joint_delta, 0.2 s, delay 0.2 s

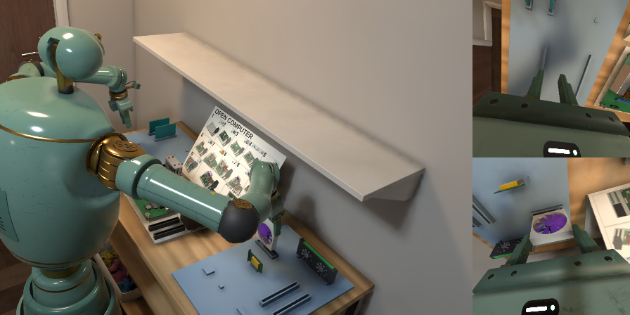R joints 85 81 -89 111 95 -81 -110, 462 -441 120, 25 -6 -97, 24 97 0, 79. L joints 77 65 -73 113 104 -98 64, 485 315 146, 20 -4 -98, -23 -97 0, 29. Torso joints 299. Base. Camera -404 -942 964, 68 51 -53, 66 -75 11

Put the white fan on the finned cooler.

R536519527604547402606491 B500500500
